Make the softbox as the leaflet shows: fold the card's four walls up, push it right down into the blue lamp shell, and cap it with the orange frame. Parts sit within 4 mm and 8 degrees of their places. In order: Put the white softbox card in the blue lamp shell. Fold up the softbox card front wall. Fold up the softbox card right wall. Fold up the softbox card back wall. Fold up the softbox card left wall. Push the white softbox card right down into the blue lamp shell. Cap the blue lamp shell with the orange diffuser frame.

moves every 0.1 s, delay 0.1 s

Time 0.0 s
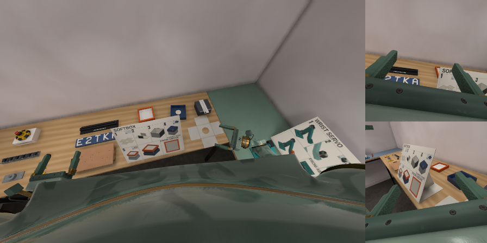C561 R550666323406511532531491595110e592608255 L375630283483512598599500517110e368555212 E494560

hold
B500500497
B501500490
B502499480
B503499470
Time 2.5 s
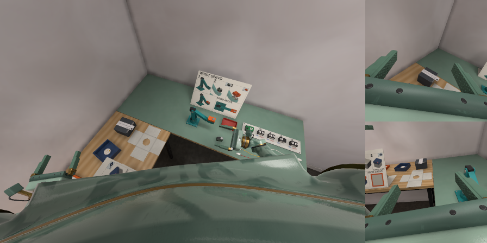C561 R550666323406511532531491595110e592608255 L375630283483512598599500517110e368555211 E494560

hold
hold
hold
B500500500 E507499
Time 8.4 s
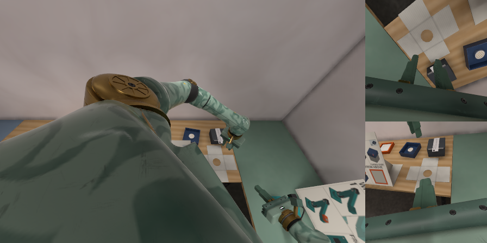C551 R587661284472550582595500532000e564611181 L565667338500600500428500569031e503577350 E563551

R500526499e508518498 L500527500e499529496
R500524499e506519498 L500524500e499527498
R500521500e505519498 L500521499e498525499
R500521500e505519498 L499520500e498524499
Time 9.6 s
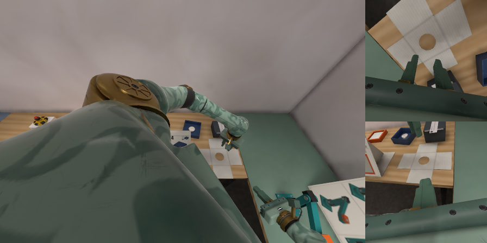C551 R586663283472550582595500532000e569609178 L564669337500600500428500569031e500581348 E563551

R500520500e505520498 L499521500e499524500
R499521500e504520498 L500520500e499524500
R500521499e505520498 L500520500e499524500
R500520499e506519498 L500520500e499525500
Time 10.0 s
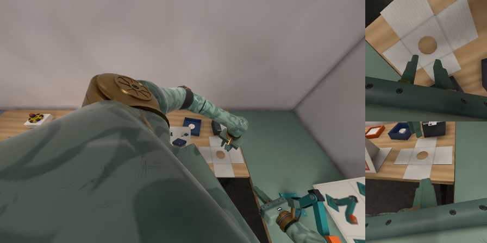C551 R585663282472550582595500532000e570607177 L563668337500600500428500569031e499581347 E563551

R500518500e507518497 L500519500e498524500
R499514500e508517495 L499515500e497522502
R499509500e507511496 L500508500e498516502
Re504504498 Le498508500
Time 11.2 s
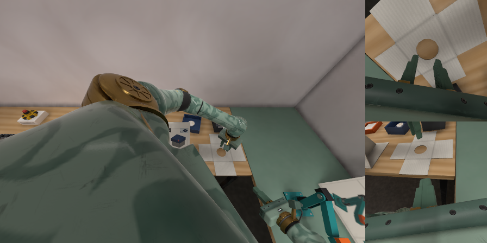C551 R584661282472550582595500532000e573607175 L562670337500600500428500569031e497585346 E563551

L499530501
L499526501501500500500
L500519500
L500512500
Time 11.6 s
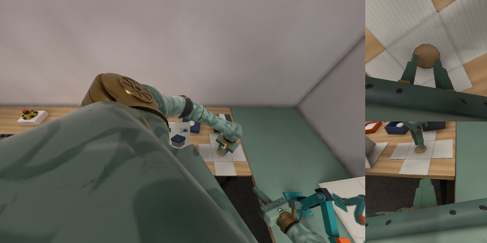C551 R584661282472550582595500532000e573607175 L562681337500600500428499569031e500590341 E563551

L499508500
L500506499
L500505499
L500503500
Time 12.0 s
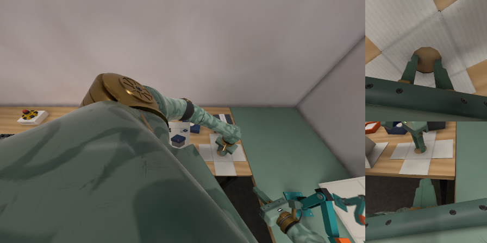C551 R584661282472550582595500532000e573607175 L562684337500600500428500569031e500591339 E563551

L499504500
hold
hold
R500502501 L499502500
R500505501 L499500500500500500504
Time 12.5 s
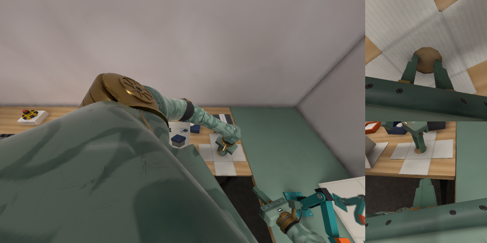C551 R584661282472550582595500532000e573607175 L562684337500600500428500569031e500591339 E563551

R500507500 L500500501
R500508500 L500500501500500500505
R500507500 L500500500
R500506500 L499500499500500500510
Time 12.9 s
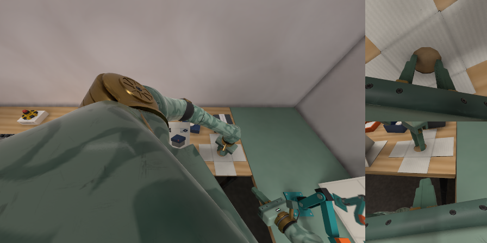C551 R584664282472550582595500532000e571607177 L562684337500600500428500569036e500591339 E563551

L499500500
L500500500
hold
hold
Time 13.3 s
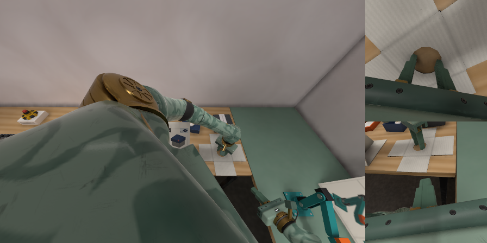C551 R584665282472550582595500532000e571608177 L562684337500600500428500569037e500591339 E563551

L499496500
L499491499
L500485492
L501482483
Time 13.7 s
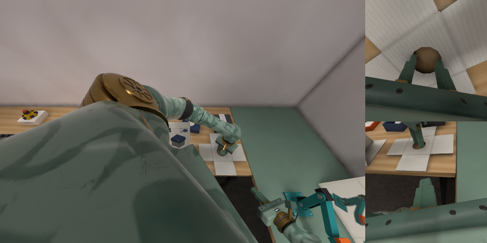C551 R584665282472550582595500532000e571608177 L562681336500600500428500569037e499590341 E563551

L501478476
L501475474
L502475482
L502475493500499501500
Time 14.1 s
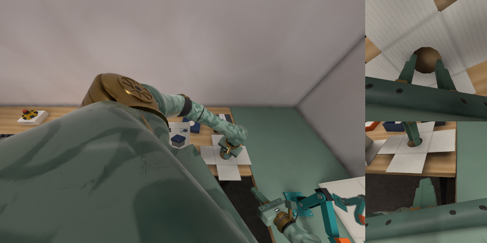C551 R584665282472550582595500532000e571608177 L563671327500600500428500569037e498588344 E563551

L503472499500495501500
L505470499500491500500
L509473498500486500500
L511478497500483501500
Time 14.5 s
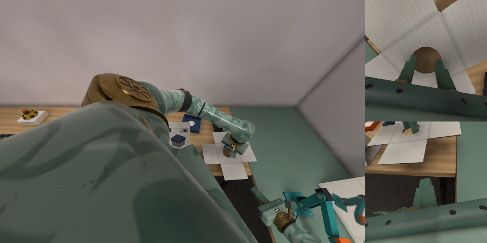C551 R584665282472550582595500532000e571608177 L565659327500600501420500559037e499584346 E563551

L512484496500485500500
L511490497500489500500
L506495498500494500500
L502498499
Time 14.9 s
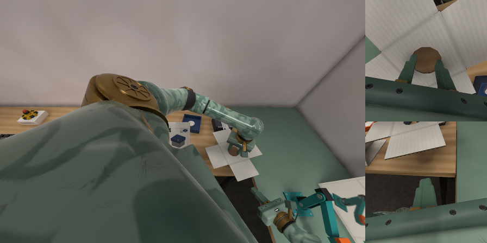C551 R584665282472550582595500532000e571608177 L569655325500600501411499545037e502582346 E563551

hold
hold
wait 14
R494502512
R488503524
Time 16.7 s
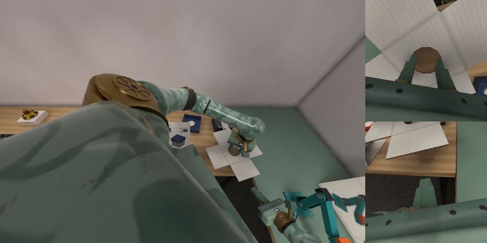C551 R584665282473550582595500532000e571608178 L569655325500600501411499545037e503582346 E563551

R486499535
R487492537
R491476526
R496461511
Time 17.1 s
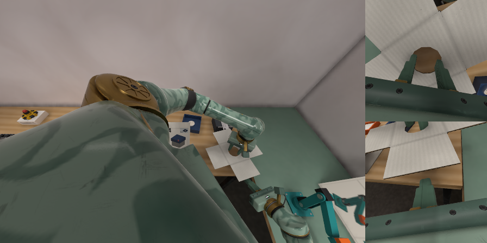C551 R578661297472550582595500532000e571607188 L569655325500600501411499545037e503582345 E563551

R498457507
R495463514
R492472522
R491480527
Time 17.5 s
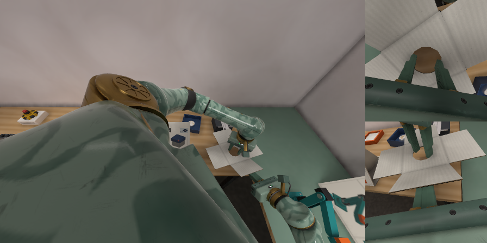C551 R576647303473550582595500532000e576604188 L569655326500600500411500545037e502582346 E563551

R491488526
R492495522
R494500515
R498501507
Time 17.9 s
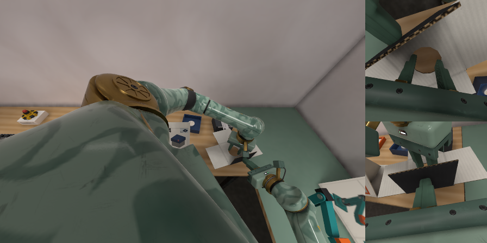C551 R573644312472550582595500532000e575603196 L569655325500600500411500545037e502582346 E563551

R504502488
R509504471 L500499499500503500500
R511518463e497507470 L500499499500521500500
R510532466 L500499499500541500500
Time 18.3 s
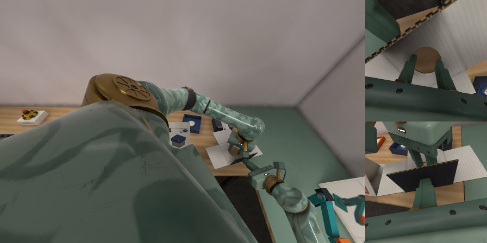C551 R575645305473550582595500532000e576604188 L569655325500600500413500549037e503582346 E563551

R506545479 L499500501500552501500
R503549491 L499500501500554501500
R500534498 L500500501500555501500
R500514499500500500500 L500499500499555500500
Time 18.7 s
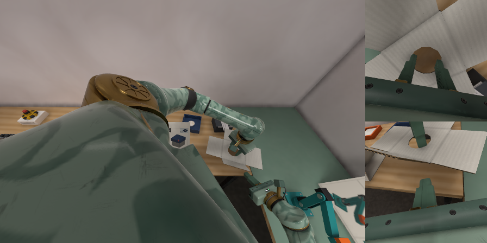C551 R578663297472550582595500532000e570608190 L569655325499600500468499595037e503582346 E563551

R501498499 L500499499499554500500
R500489499 L500499500500550500500
R500476500 L500500500501533500500
R500466502
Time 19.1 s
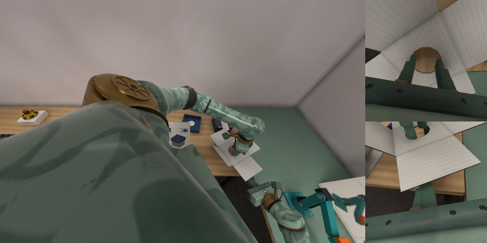C551 R578660297472550582595500532000e572607187 L569655325499600501543500590037e503581346 E563551

R497463508
R494465515
R492473522
R491480527
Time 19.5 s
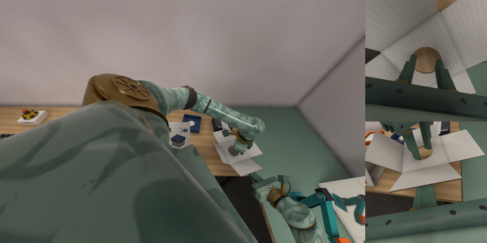C551 R577648301473550582595500532000e577604188 L569655325500600501545500589037e503581346 E563551

R491489526
R492495522
R495500515
hold
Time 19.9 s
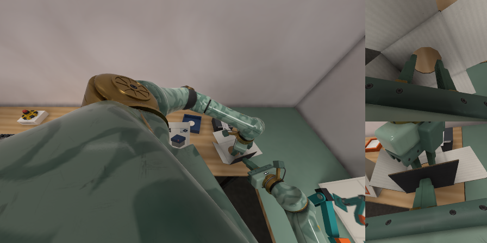C551 R573644312472550582595500532000e576602196 L569655325499600501544500590037e503581346 E563551

R503502488e498504489
R509505471 L500499500500504500500e502496502
R511518463 L500499499500522501500
R510532466 L500499500500542501500
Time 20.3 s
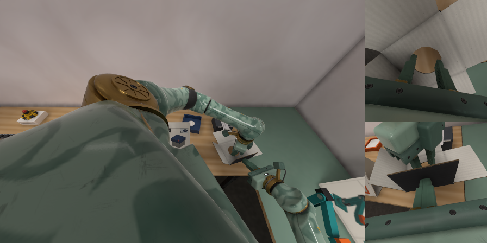C551 R575646305472550582595500532000e576604188 L569655325499600501549500587037e504580347 E563551

R507544479 L500499500499552500500
R503548491 L499499501499554500500
R499534498 L499500501500554500500
R500514499 L500500500500554500500
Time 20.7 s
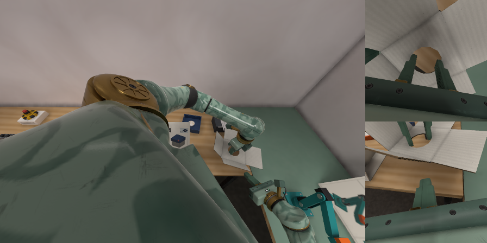C551 R578663297472550582595500532000e570607190 L569655325499600500595501531037e504580347 E563551

R501498499 L500499499500554500500
R501489500 L500499499500551500500
R500476500 L500500500500533500500
R499466502
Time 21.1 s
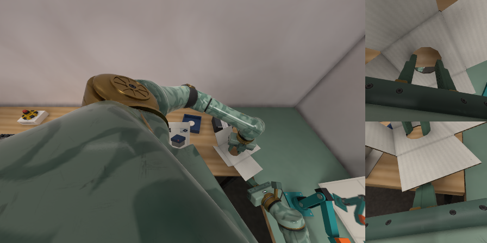C551 R578662297472550582595500532000e572607188 L569655325500600501591501459037e504580347 E563551

R497463507
R495465515
R492472523
R490480527
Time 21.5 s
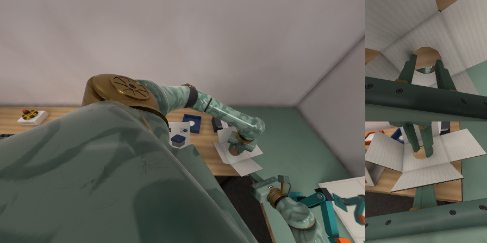C551 R577648301473550582595500532000e577603188 L569655326500600500590500456037e504580347 E563551

R491488526
R492495522
R495499516
R497501507
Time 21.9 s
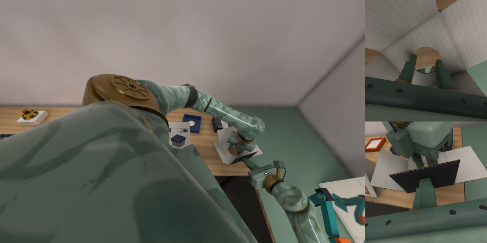C551 R573644312472550582595500532000e576602196 L569655325500600501590501456037e504580347 E563551

R503502488
R509505470e500505473 L500499500500504500500
R512518462e497507469 L500499499500522500500
R510532466 L499499499500542500500
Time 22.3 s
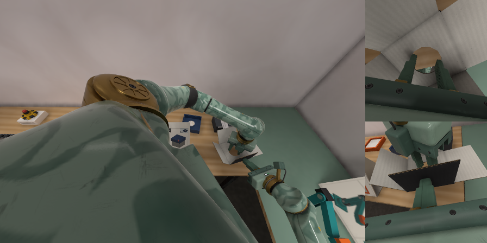C551 R576647303472550582595500532000e576604188 L569655325500600501583501445037e504580347 E563551

R506545479 L499500500500552500500
R503549491 L500500501500554500500
R500534498 L500500501500554501500
R500514500 L500499500500554501500
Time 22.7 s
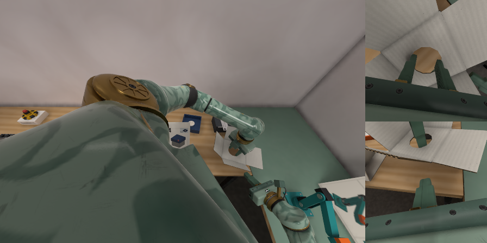C551 R578664297472549582595500532000e571607189 L569655325500600501522501402037e504579347 E563551

R500498499 L500499499500554500500
R500488499 L500499499500551500500
R500476500 L499500500500532500500
R499467502 L500500500499512500500
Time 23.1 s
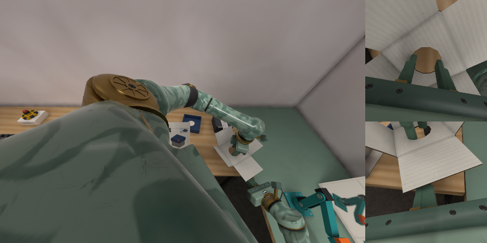C551 R578660297472550582595500532000e573606187 L569655325500600501457501410037e504579347 E563551

R498463508
R495465515 L499499500500500500500
R492472523 L499500500
R491480527
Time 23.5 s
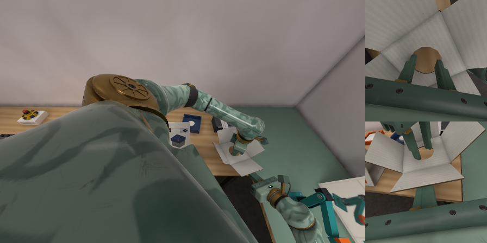C551 R577648301473550582595500532000e578603188 L569655326500600500455500411037e504579348 E563551

R491489526
R492496522
R495499515
R497500509
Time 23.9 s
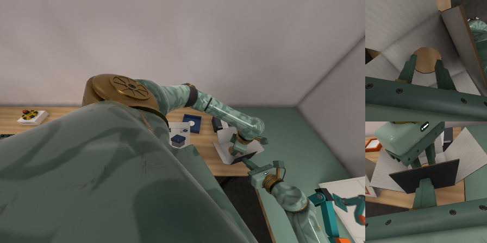C551 R573644311472550582595500532000e577602196 L569655325500600500455500411037e504579347 E563551

hold
R499500501
hold
hold
hold
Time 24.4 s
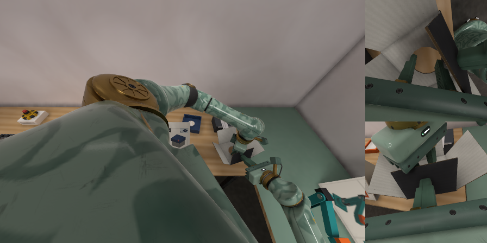C551 R573644313472550582595500532000e577602197 L569655325500600501455500411037e504579347 E563551

hold
L500498499
hold
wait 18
R504501486e500504486
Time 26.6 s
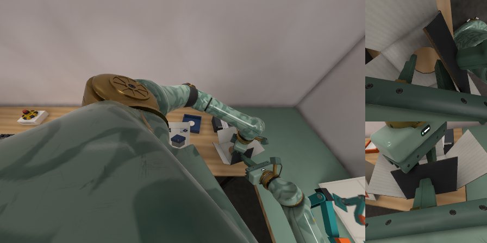C551 R573644313472550582595500532000e577602197 L569655325500600501455500411037e504579347 E563551

R509502470e502505471 L498500501500499500500
R513505457 L492500509500495500500
R515505452 L484500519500491500500
R515500449 L475501531500486500500
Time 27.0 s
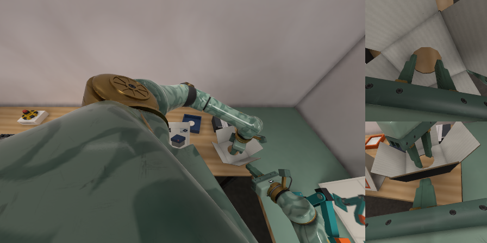C551 R579646295473550582595500532000e578603183 L565655331500600500464500407037e500578350 E563551

R515492454500500500500 L469502538500483500500
R512486480496504501500 L467503540500481500500
R510481508492510501500 L467503540500481500500
R511475529488515501500 L468503541500481500500
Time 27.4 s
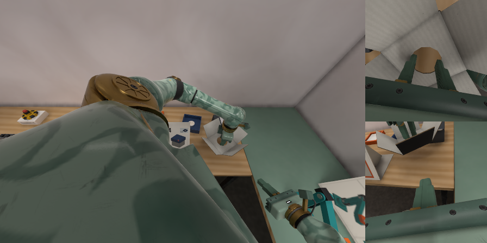C551 R584641288478554581597502525000e582600174 L553656345500600501487501401037e486575356 E563551

R513470536485518501500 L467504542500481500500
R515466538483520501500 L468504541500481500500
R516465537483521501500 L467505539500481500500
R515465537483522501500e518465561 L468505539500481500500
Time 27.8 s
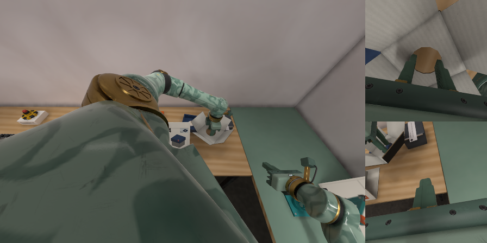C551 R589628303498571570600506497000e587594192 L539657362500600500514500401037e474571358 E563551

R514466537483521501500e520448564 L468506540500481500500
R514466536482521501500e516435566 L468508540500481500500
R514466533483519501500e505432564 L468509540500481500500
R511471527488514500500e496444551 L468512539500481500500
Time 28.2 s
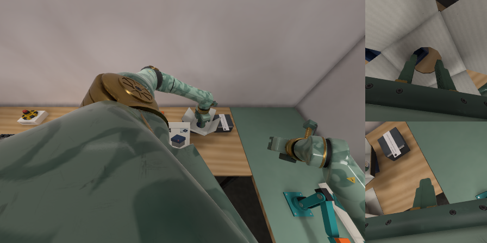C551 R595614318514586548594503467000e593570219 L525661378500600500541500409037e467568359 E563551

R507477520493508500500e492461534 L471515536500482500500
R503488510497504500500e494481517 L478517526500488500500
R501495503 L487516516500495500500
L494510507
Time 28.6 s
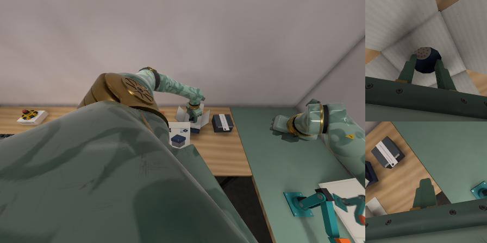C551 R597608324518589541591500459000e590559229 L515668390500600499557499418037e467570358 E563551

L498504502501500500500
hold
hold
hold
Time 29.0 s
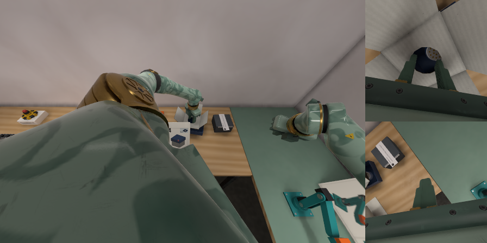C551 R597608324518589541591500460000e590559229 L515669390500600500557500418037e467571357 E563551

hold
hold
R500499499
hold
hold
